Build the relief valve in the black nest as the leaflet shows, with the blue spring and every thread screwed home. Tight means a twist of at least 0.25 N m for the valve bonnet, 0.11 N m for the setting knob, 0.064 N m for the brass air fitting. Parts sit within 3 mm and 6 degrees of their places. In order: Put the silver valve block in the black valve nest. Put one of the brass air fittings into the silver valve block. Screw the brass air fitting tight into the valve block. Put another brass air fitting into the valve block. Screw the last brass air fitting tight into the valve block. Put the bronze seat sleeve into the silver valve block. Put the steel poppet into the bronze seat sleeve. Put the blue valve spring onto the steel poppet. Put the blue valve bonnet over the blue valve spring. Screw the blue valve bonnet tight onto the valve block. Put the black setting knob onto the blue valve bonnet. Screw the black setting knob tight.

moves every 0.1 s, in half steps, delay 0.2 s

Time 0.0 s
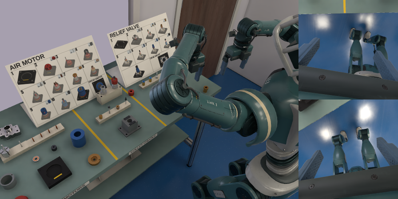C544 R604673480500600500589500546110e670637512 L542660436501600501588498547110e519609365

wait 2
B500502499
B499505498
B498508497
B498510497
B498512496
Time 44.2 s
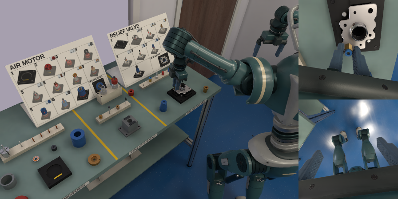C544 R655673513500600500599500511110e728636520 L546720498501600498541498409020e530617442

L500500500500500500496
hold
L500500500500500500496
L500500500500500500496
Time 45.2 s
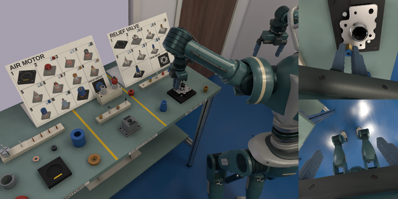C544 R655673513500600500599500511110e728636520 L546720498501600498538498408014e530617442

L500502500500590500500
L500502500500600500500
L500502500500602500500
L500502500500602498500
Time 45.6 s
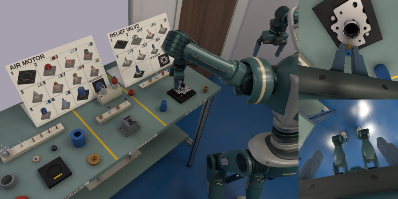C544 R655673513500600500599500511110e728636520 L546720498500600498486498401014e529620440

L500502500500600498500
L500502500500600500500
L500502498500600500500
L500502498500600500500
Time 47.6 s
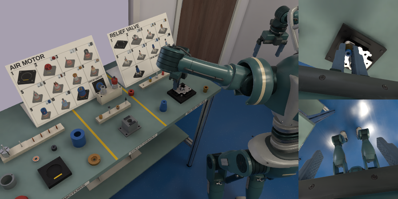C544 R655673513500600500599500511110e728637520 L546720498501600501566499575014e525631435

L500502500500598500500
L500502500500580500500
L500502500500558498500
L500502500500532500500
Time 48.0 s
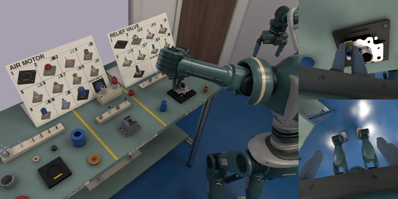C544 R655673513500600500599500511110e728637520 L546720498502600500599498513014e525632434

hold
hold
L500502500500498498514
L500502500500498498506
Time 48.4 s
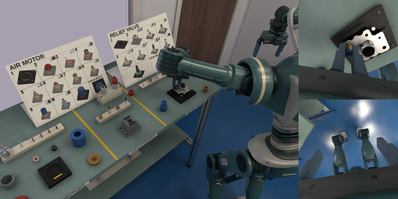C544 R655673513500600500599500511110e728637520 L546720498502600500600498493014e525632434

L500502500500500500500
hold
L500498502500500500496
hold
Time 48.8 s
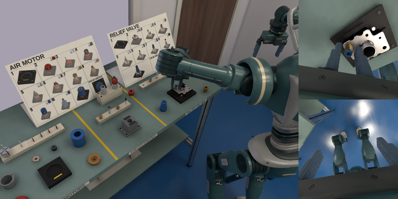C544 R655673513500600500599500511110e728637520 L546721498502600500600498493028e524633434

L500500500
L500500500500500500496
L500500500500496500500
L500500500500476500500
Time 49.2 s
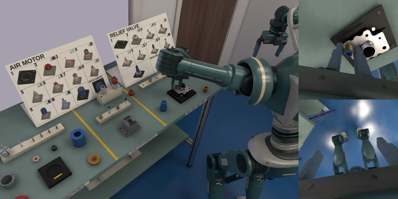C544 R655673513500600500599500511110e728637519 L546721498502600500600498493024e524633434

L500500500500454500500
L500500500500426500500
L500500500500404500500e503488505
L500500500500392502500
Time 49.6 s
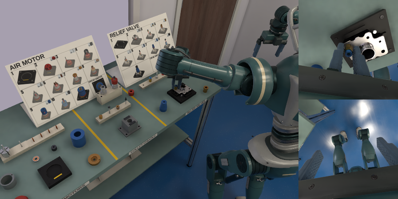C544 R655673513500600500599500511110e728637520 L546721498502600500599498516020e525632434

L500500500500390502500
L500500500500392500500
L500500500500392498500
L500500500500392500500
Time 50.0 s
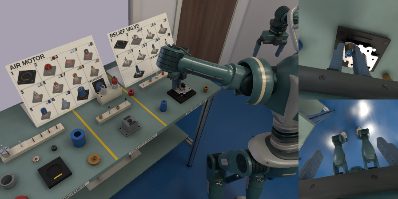C544 R655673513500600500599500511110e728637520 L546721498501600501558499582020e525630435

L500500500500392500500
L500500500500390500500
L500500500500390500500
L500500500500390500500
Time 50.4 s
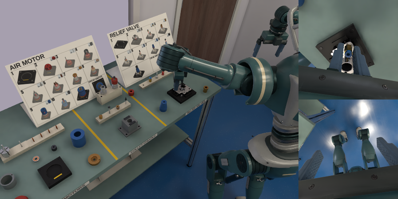C544 R655673513500600500599500511110e728637520 L546721498500600502482498598020e525629435

L502500500500392500500
L502500500498392500500
L500500500498392500500
L500500502500392500500
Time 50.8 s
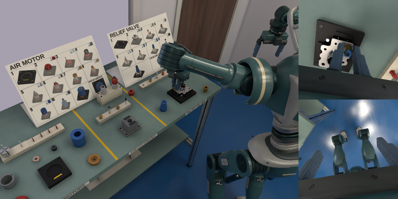C544 R655673513500600500599500511110e728637520 L547721498499600501416499554020e526627436

L500500500500390502500
L500500500500390502500
L500500500500392500500
L500500500500392500500
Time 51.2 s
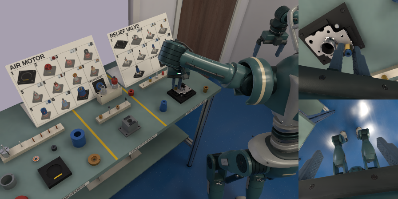C544 R655673513500600500599500511110e728637520 L547721498499600499403498477020e527625438

L500498500500392500500
L500498500500392500500e507480512
L500500500500390500500
L500500500498392500500
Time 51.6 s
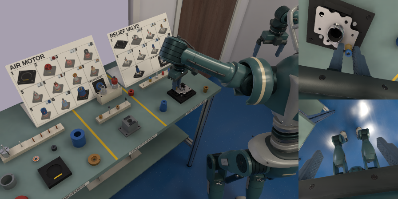C544 R655673513500600500599500511110e728636520 L546720498500600498449498414020e528622439

L500500500498394500500
L500500500500412500500
L500500498500438500500
L500500500500466500500
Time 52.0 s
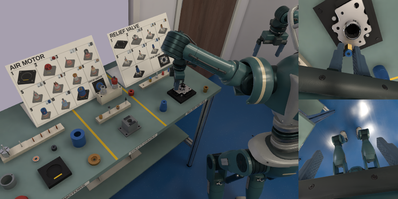C544 R655673513500600500599500511110e728636520 L546720498501600498524498403020e530618442

hold
hold
hold
L500500500500500500496
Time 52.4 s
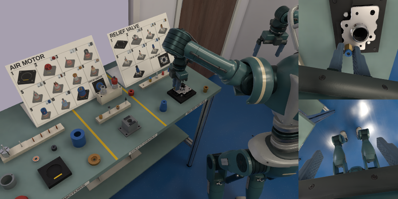C544 R655673513500600500599500511110e728636520 L546721498502600498544498410020e530617442

hold
L500500500500500500496
hold
L500500500500502500496
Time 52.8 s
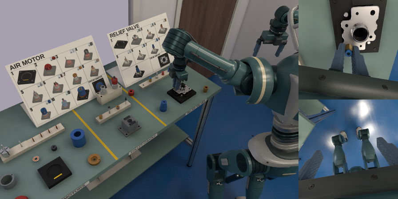C544 R655673513500600500599500511110e728636520 L546721498502600498544498410014e530617442

hold
L500500500500510500500
L500500500500528500500
L500500500500552500500
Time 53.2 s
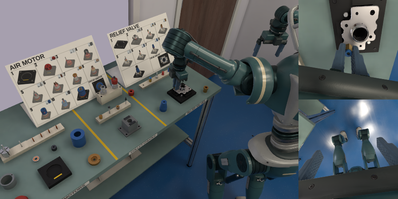C544 R655673513500600500599500511110e728636520 L546721498501600498541498409014e530618442

L500500500500576500500
L500502500500588500500
L500502500500592500500
L500502500500594500500
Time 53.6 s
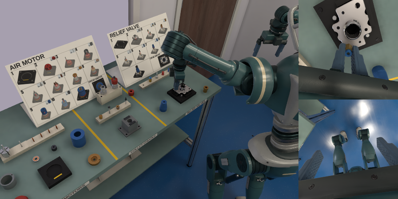C544 R655673513500600500599500511110e728636520 L546721498500600498492498400014e529620441

L500502500500594500500
L500502500502594499500
L500502500502594499500
L500502500500594500500
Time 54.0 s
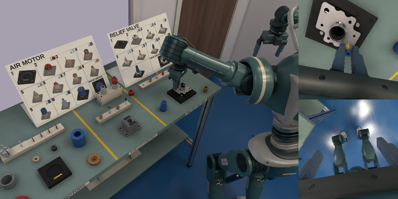C544 R655673513500600500599500511110e728636520 L546721498499600498430498429014e527623439

L500500500500594500500
L500500500500596500500
L500500500500594500500
L500500500500594500500
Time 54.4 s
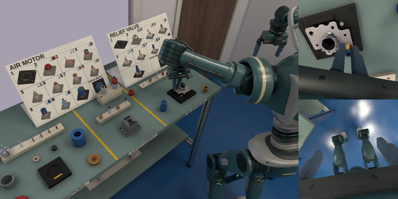C544 R655673513500600500599500511110e728636520 L547721498498600499400498491014e526626437

L500500500500594498500
L500500500500594498500
L500500500500594500500
L500500500500594500500
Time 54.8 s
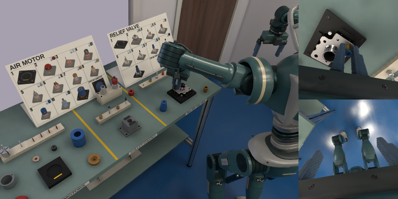C544 R655673513500600500599500511110e728636520 L547721498499600500418499557014e526628436

L500500498500594500500
L500500498500584498500
L500500500500566498500
L500500500500542500500
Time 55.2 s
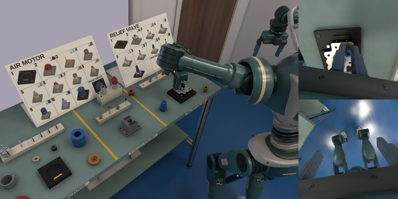C544 R655673513500600500599500511110e728636520 L546721498500600501471499596014e525629435

L500500500500518500500
hold
hold
L500500500500534500500
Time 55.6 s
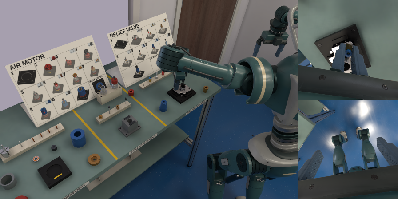C544 R655673513500600500599500511110e728636520 L546721498500600501490499599014e525630435

L500502500500568500500
L500502500500582500500
L500500500500576500500
L500500500500548500500
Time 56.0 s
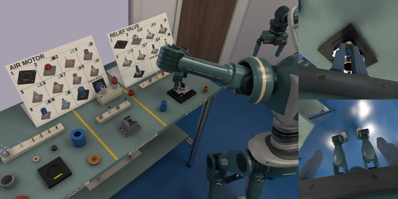C544 R655673513500600500599500511110e728636520 L546721498500600501529499596014e525631435

hold
hold
hold
L500500500500534498500
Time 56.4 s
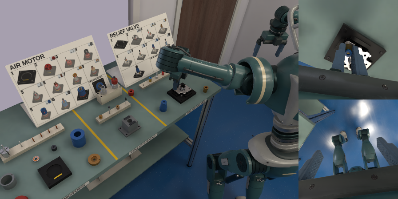C544 R655673513500600500599500511110e728636520 L546721498501600501549499587014e525631435

L500502500500568498500
L500500500500582500500
L500500500500576500500
L500500500500548500500
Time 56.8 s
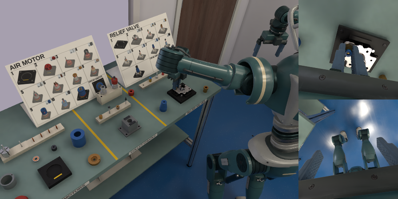C544 R655673513500600500599500511110e728636520 L546721498502600501578498562014e525632435

hold
hold
L500500500500500500500
L500500500500506500500
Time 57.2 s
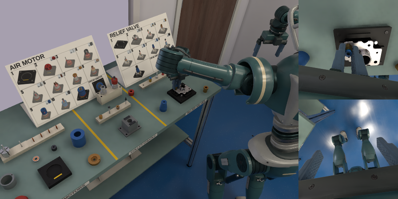C544 R655673513500600500599500511110e728636520 L546721498502600500590498544014e525632434

L500500500500534500500
L500502500500564500500
L500502500502580500500
L500502500500576498500
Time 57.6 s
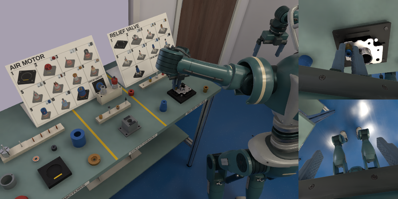C544 R655673513500600500599500511110e728636520 L546721498502600500598498521014e524632434

L500502500500548500500
L500500500500518500500
hold
hold
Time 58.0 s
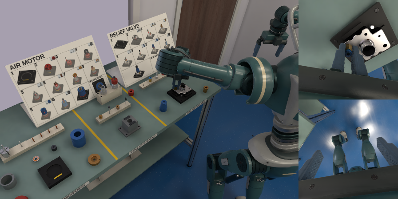C544 R655673513500600500599500511110e728636520 L546721498502600500599498484014e524633434

L500500500500500500515
L500500500500500500506
L500500500500496500500
L500500500500476500500
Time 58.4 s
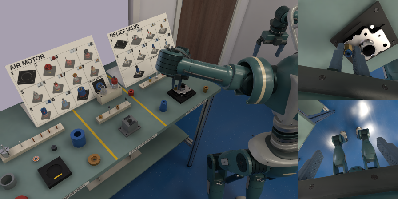C544 R655673513500600500599500511110e728636520 L546721498502600500599498484020e524633434

L500500500500452500500
L500500500500426500500e503490505
L500500500500404500500
L500500500500394500500
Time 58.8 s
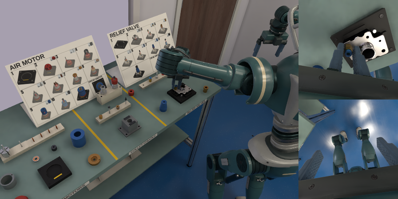C544 R655673513500600500599500511110e728636520 L546721498502600500599498517020e525632434

L500500500500390500500
L500500500500390500500
L500500500500392500500
L500500500500392500500
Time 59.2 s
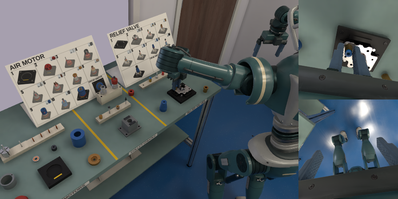C544 R655673513500600500599500511110e728636520 L546721497501600501556498583020e525631435

L500500500500392500500
L500500500500390500500
L500500500500392500500
L500500500500392500500
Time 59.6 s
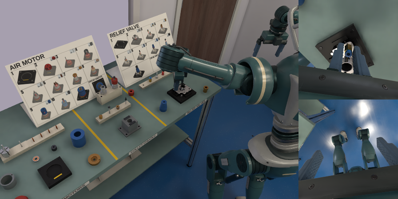C544 R655673513500600500599500511110e728636520 L546721498500600502480498598020e525629435

L500500500500390500500
L500500500500390500500e504486507
L500500500500392500500
L500500500498392500500
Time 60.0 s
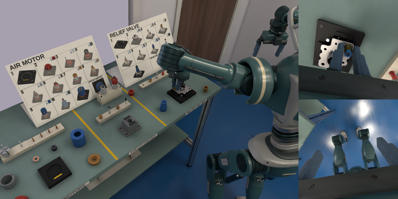C544 R655673513500600500599500511110e728636520 L547721498499600501415498553020e526628436

L500500500500392500500
L500500500500392500500
L500500500500392500500
L500500500500392500500
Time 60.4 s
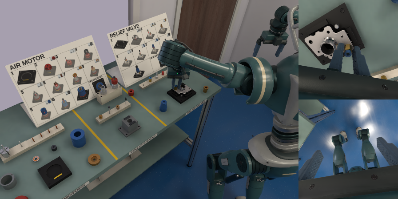C544 R655673513500600500599500511110e728636520 L547721498499600499403499476020e526625437

L500500500500390500500
L500500500498392500500e507480512
L500500500498392500500
L500500500500392502500
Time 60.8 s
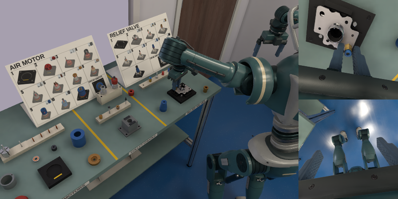C544 R655673513500600500599500511110e728636520 L546721498500600498450499413020e528623439

L500500500500394500500
L500498500500414500500
L500498500500438500500
L502500500500466500500
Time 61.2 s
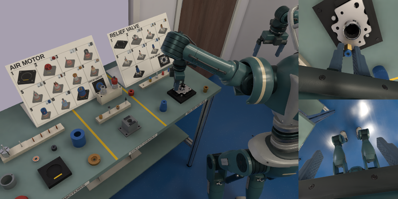C544 R655673513500600500599500511110e728636520 L546721498501600498522498402020e529619441

hold
hold
hold
L500500500500500500496
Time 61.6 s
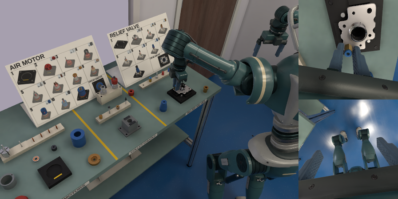C544 R655673513500600500599500511110e728636520 L546721498501600499536498407020e530618442

hold
L500500500500500500496
L500500500500500500496
hold
L500500500500500500496
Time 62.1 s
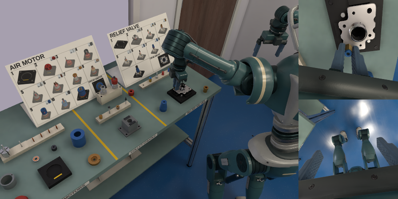C544 R655673513500600500599500511110e728636520 L546721498501600499536498407014e530618442

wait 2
L500500500500520500500
L500500500500552500500
L500500500500574500500
L500500500500580500500
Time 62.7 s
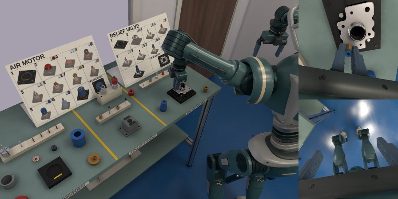C544 R655673513500600500599500511110e728636520 L546721498501600498519498402014e529619441

L500500500500564500500
L500500500500532500500
hold
hold
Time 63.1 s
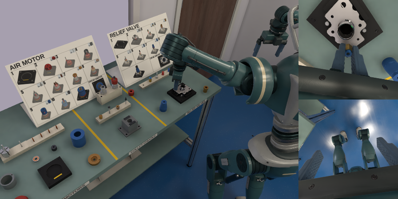C544 R655673513500600500599500511110e728636520 L546721498500600498476498403014e528621440

L500500500500534500500
L500500500500568500500
L500500500500580500500
L500500502500576500500
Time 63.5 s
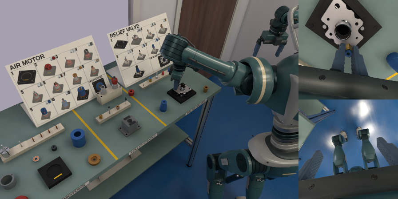C544 R655673513500600500599500511110e728636520 L546721498500600498453498412014e528622439

L500500502500548500500
L500500500500518500500
hold
hold
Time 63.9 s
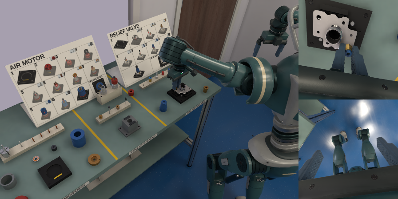C544 R655673513500600500599500511110e728636520 L547721498499600498424498434014e527624439

L500500500500534500500
L500500500500568500500
L500500500500582500500
L500500500500576498500
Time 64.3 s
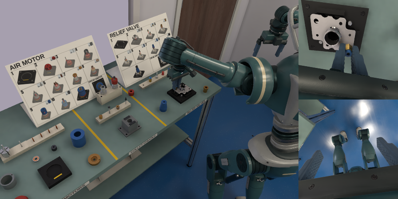C544 R655673513500600500599500511110e728636520 L547721498499600499411498455014e527625438

L500500500500548498500
hold
L500500500500502500500
hold
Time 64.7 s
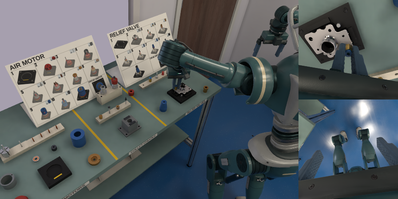C544 R655673513500600500599500511110e728636520 L547721498499600499401499490014e526626437

L500500500500506500500
L500500500500534500500
L500500500500564500500
L500502500500578500500
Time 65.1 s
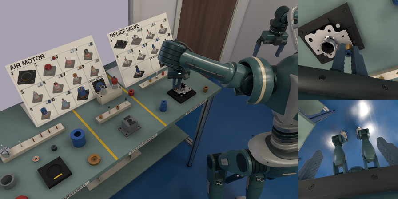C544 R655673513500600500599500511110e728636520 L547721498499600499400499500014e526626437

L500502500500576500500
L500502500500548500500
L500502500500518500500
hold
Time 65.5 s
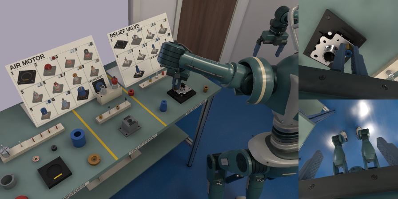C544 R655673513500600500599500511110e728636520 L547721498498600500412499547014e526628437

hold
L502502500500534498500
L502502500500568498500
L502500500500582500500
